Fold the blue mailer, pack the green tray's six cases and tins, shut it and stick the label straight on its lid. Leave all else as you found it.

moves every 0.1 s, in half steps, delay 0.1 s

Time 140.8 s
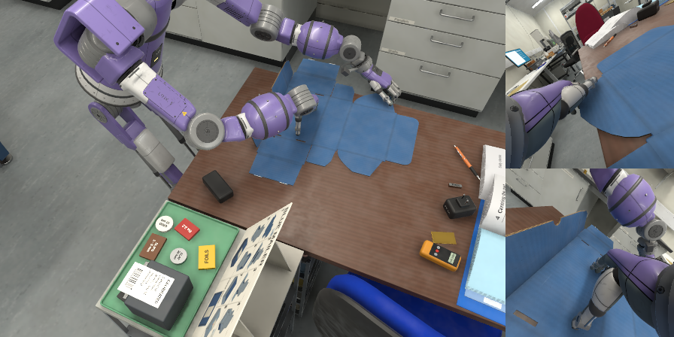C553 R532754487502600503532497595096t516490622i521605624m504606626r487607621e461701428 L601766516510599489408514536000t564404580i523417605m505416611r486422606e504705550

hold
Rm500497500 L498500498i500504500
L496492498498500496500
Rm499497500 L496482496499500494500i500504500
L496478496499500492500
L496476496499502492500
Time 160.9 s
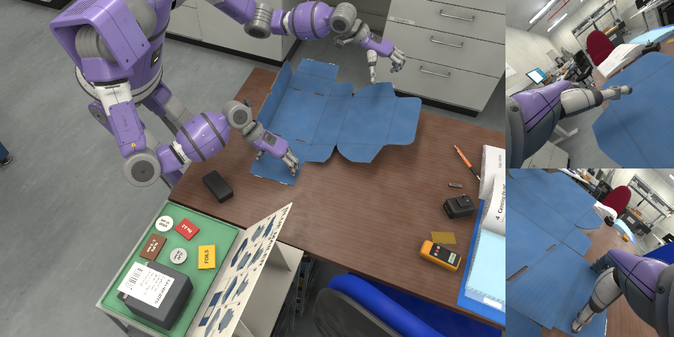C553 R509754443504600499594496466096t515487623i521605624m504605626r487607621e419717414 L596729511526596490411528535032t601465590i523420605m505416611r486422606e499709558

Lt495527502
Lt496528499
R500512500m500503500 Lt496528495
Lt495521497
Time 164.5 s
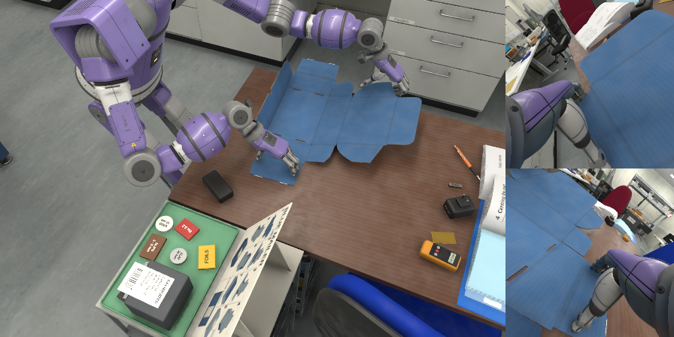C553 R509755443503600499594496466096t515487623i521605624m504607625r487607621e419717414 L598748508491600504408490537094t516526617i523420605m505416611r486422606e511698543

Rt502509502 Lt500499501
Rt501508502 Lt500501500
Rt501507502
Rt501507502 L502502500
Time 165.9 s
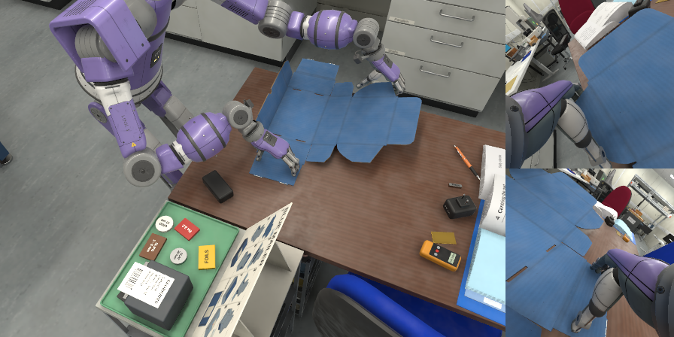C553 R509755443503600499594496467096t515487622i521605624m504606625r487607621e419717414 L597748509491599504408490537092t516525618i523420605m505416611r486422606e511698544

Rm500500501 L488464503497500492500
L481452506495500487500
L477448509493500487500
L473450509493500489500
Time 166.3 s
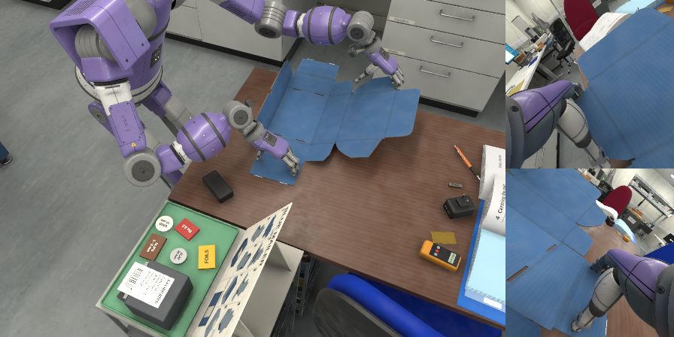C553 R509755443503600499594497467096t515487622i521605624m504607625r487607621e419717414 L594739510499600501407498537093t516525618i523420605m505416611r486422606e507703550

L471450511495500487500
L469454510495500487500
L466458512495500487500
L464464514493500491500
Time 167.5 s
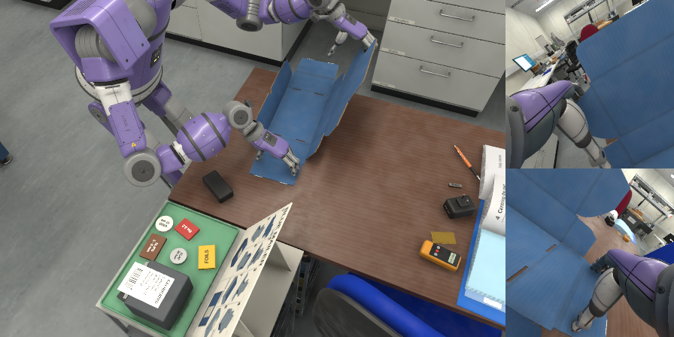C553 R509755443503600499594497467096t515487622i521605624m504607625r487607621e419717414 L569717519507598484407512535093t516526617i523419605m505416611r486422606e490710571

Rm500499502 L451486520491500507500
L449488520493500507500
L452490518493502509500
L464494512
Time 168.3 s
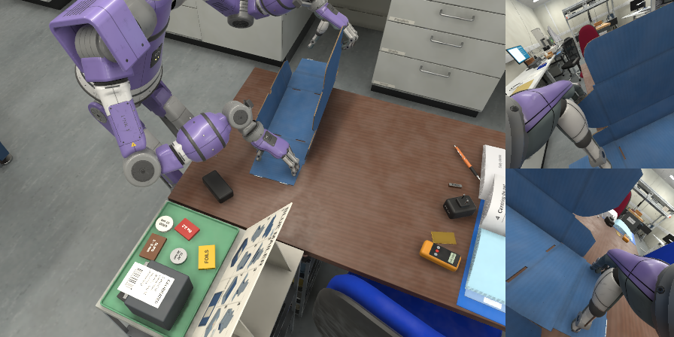C553 R509754443504600499594496467096t515487622i521605624m504606626r487607621e419717414 L556713524500597477407509535093t516526617i523419605m505416611r486422606e482711577

hold
hold
Rm500500501
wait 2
Rt501505501m499500501
hold
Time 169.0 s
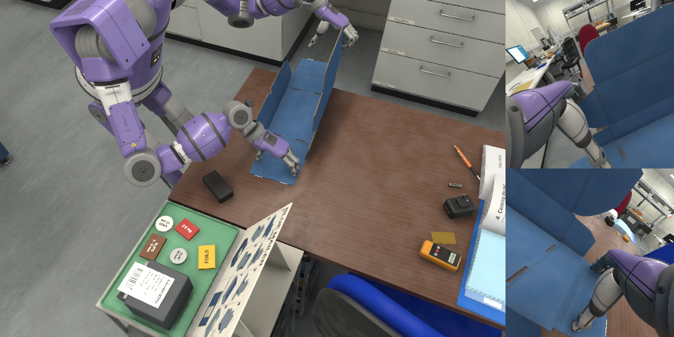C553 R509755443503600499594496467096t515487622i521605624m504607625r487607621e419717414 L556713524500597477407509535094t516526617i523419605m505416611r486422606e483711577

hold
hold
Rm499499501
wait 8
Rm500499501
Rt502505502
hold
Rt502506501
Rt502505501
hold
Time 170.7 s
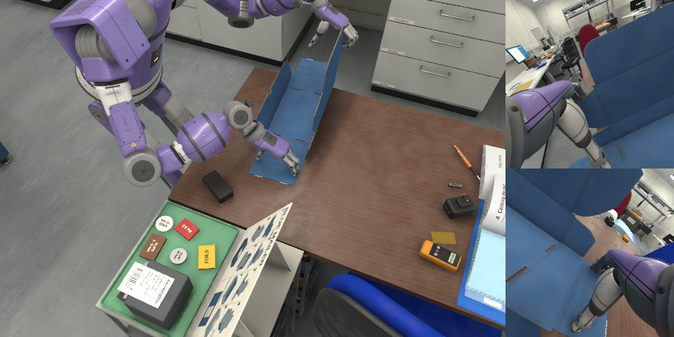C553 R509755443504600499594496467096t515487622i521605624m504606625r487607621e419717414 L556713524500597477407509535094t516526617i523419605m505416611r486422606e483711577

Rt502505501
Rm499500500
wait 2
L487500505498500502500
L466500514493500505500
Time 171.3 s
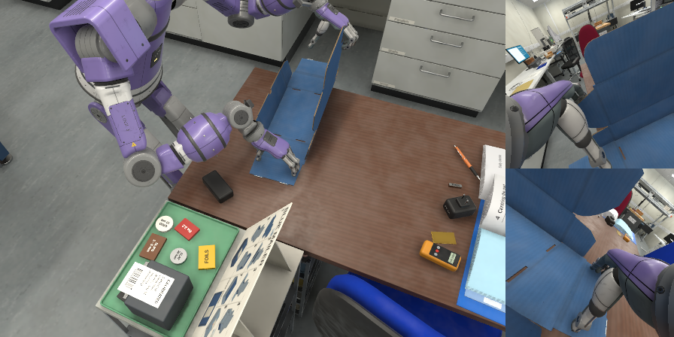C553 R509755443503600499594497467096t515487622i521605624m504607625r487607621e419717414 L555713524500597476407508535094t516526617i523419605m505416611r486422606e482711577

L451502520491502507500
Rm499499502 L447506524491502509500
L447510524493502509500e448514510
L449516522493500509500
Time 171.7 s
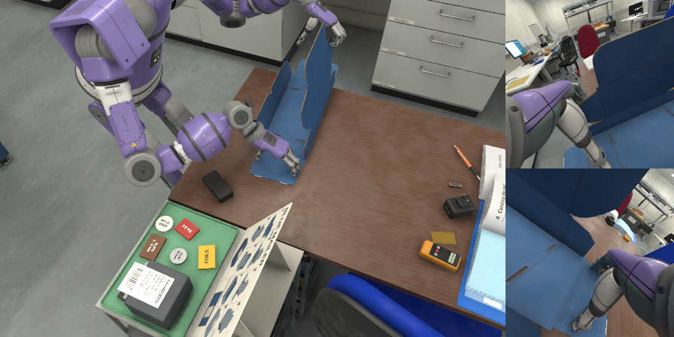C553 R509755443503600499594497467096t515487622i521605624m504607625r487607621e419716414 L546714528495596471407506535093t516526617i523419605m505416611r486421606e475713580

L449520520493500509500
L452522518493502509500
L452524518491502509500
Rm500499501 L454526517491502509500
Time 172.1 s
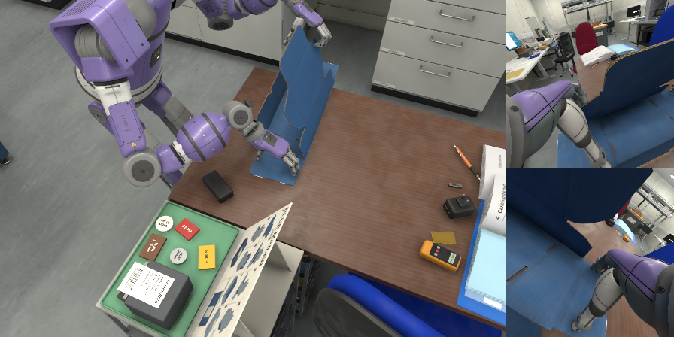C553 R509755443504600499594496467096t515487622i521605624m504606625r487607621e419716414 L533718533489593465407503536093t516526617i523420605m505416611r486421606e460716582

L467520510
L487510505
L498504500500500502500
hold
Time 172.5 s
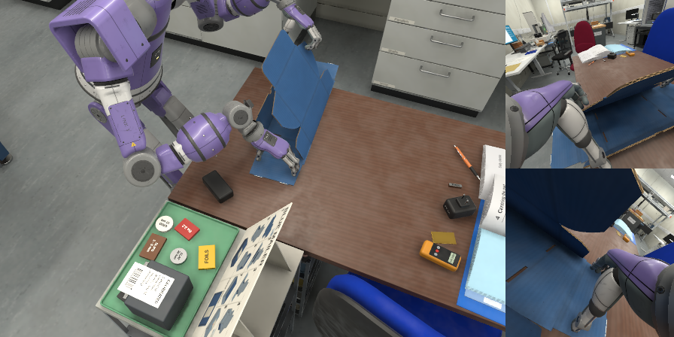C553 R509755443504600499594496467096t515487622i521605624m504606625r487607621e419716414 L529720534487592463407501536093t516526617i523420605m505416611r486421606e454717582

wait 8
Rt501505501m499499500
hold
hold
hold
hold
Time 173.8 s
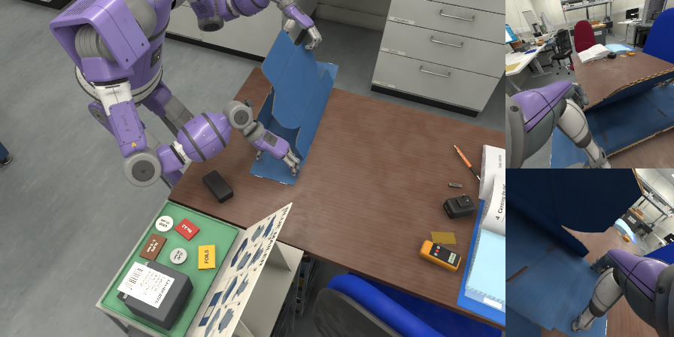C553 R509755443503600499594497467096t515487622i521605624m504607625r487607621e419716414 L529720534487592463407501536093t516526617i523420605m505416611r486421606e454717582

hold
hold
Rm499498502
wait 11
L492510503498500502500
L481518508496502504500
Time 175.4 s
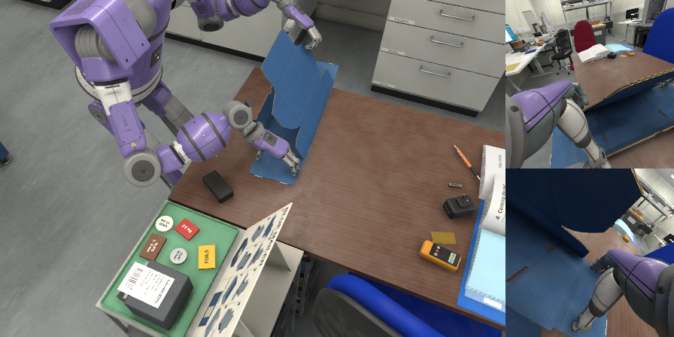C553 R509755443503600499594496467096t515487622i521605624m504607625r487607621e419716414 L529720534487592463407501536093t516526617i523420605m505416611r486421606e454717582

L475522509
L477522505498500502500
Rm500498501 L479520506
L481518508
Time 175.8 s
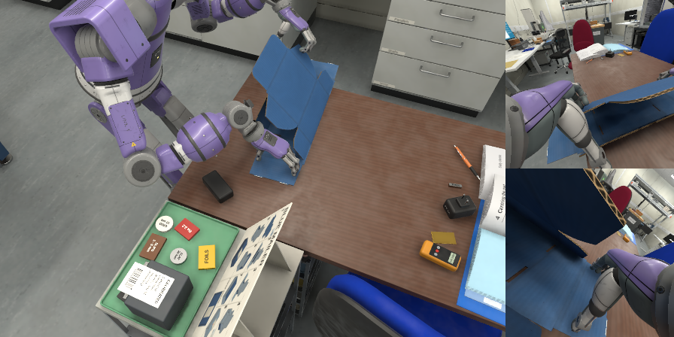C553 R509755443503600499594496467096t515487622i521605624m504606625r487607621e419716414 L524724536485591461407501537093t516526617i523420605m505416611r486421606e447717581

L487512505
Rt502504501
hold
hold
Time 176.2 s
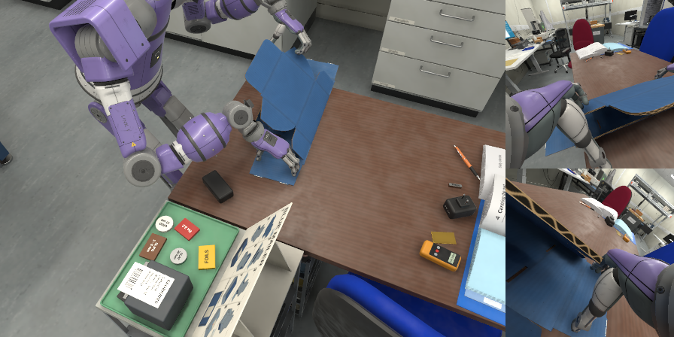C553 R509755443503600499594496467096t515487622i521605624m504606625r487607621e419716414 L521726537485591460407501537093t516526617i523420605m505416611r486421606e442717581

Rt502505501
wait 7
Rm499498501 L527482489502500500500e540504501
L553462480504500498500
L568454474509498493500
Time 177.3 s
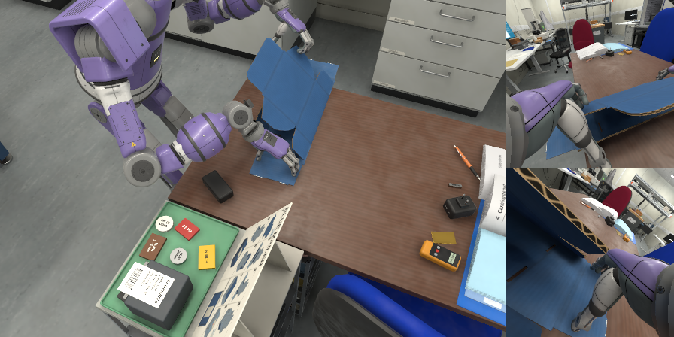C553 R509755443503600499594497467096t515487622i521605624m504607625r487607621e419717414 L526723535485591462407501537093t516526617i523420605m505416611r486421606e450717581

L570460472511498489500
L572466470511498489500
L578474471511498489500
L582484469512498487500e579486483
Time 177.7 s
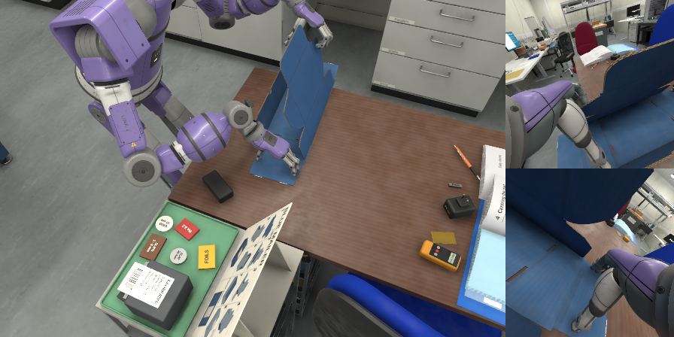C553 R509755443503600499594497467096t515487622i521605624m504606625r487607621e419717414 L541715529492595469407504536093t516526617i523420605m505416611r486421606e469714582

L582492467512498487500
L583498465514498488500
Rt503504501 L582504467514498488500
L580514467512498487500
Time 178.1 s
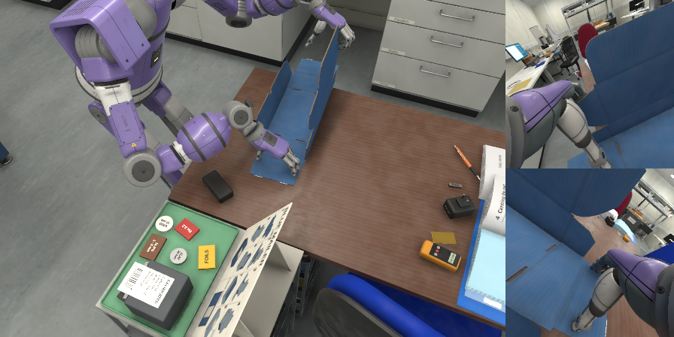C553 R509755443503600499594497467096t515487622i521605624m504606625r487607621e419717414 L558714523501598478407508535093t516526617i523420605m505416611r486422606e484711577

L576522469512498487500
L575526477510498487500
L571528492509500489500
L559524525505508493500
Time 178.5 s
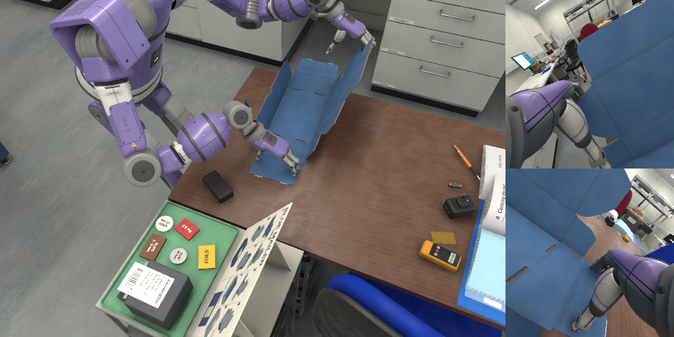C553 R509755443503600499594496467096t515487622i521605624m504606625r487607621e419717414 L572718519508599485407513535093t516526617i523420605m505416611r486422606e490709572

L544520557502518498500
L533516578500524504500
L525514577499524506500
L516506550500516504500
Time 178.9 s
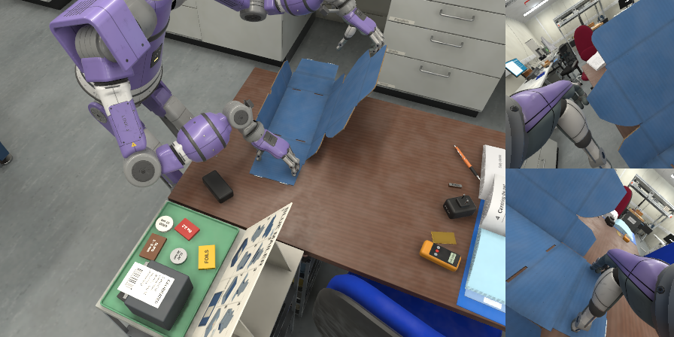C553 R509755443503600499594497467096t516487622i521605624m504606625r487607621e419717414 L581722531506599486412512547093t516526617i523420605m505416611r486422606e494705576

hold
L502502500
hold
hold
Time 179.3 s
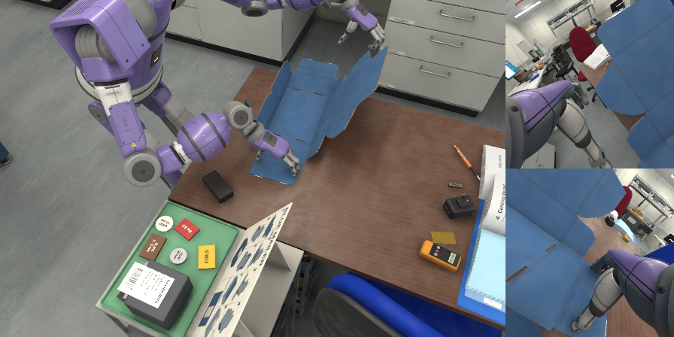C553 R509755443503600499594496467096t516487622i521605624m504606625r487607621e419717414 L582722536504599486415511551093t516526617i523420605m505416611r486422606e495702578

hold
hold
hold
hold
hold
hold
hold
Rt503504501
hold
hold
hold
hold
hold
hold
hold
hold
Rm499499501
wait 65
Rm499500502
hold
hold
hold
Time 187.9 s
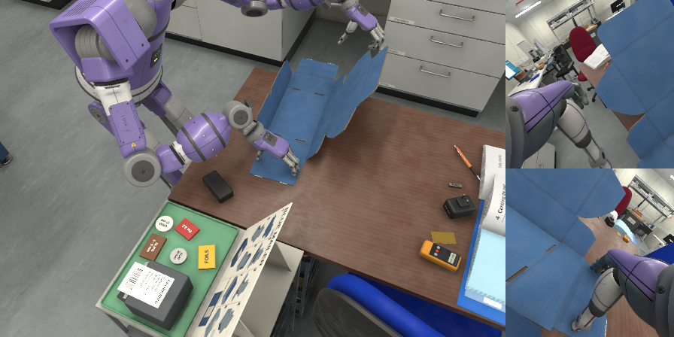C553 R509754443504600499594496467096t516488622i521605624m504606626r487607621e419717414 L582722536504599486415511551093t516526617i523420605m505416611r486422606e495702578

hold
Rm499500500
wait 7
Rm500499500
hold
hold
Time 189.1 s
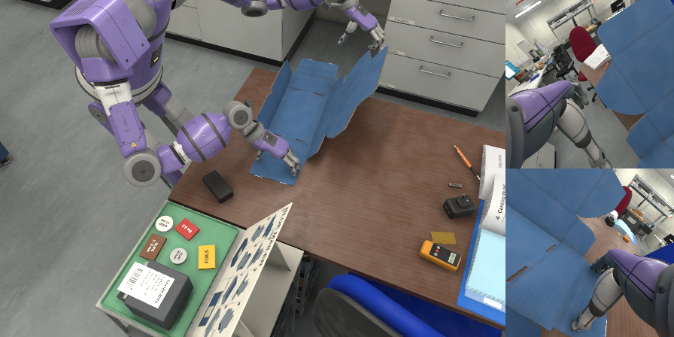C553 R509755443503600499594497467096t516488622i521605624m504607625r487607621e419717414 L582722536504599486415511551093t516526617i523420605m505416611r486422606e495702578

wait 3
Rm499499501
Lt502499501i500498501
Lt522483506i501486507m500495503r500498501
Lt553452499i502466509m500472509r500484507
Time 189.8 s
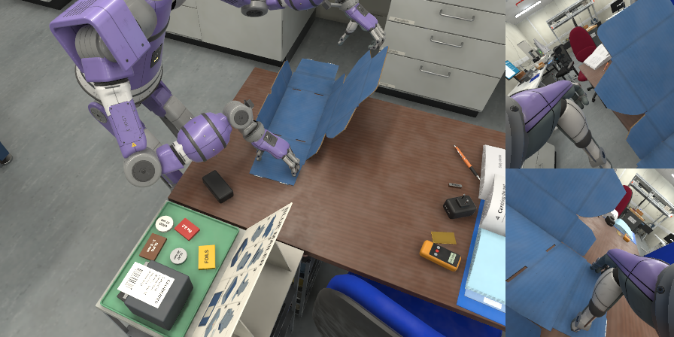C553 R509755443503600499594497467096t516488622i521605624m504607625r487607621e419717414 L582722536504599486415511551092t518524618i523419605m505416611r486422606e495702578

Lt560418480i503450499m500451505r498460507
Lt532399459i503454487m500440488r497444495
Rm499499502 Lt491413457i502475488r497455488
Li501490491r498474485
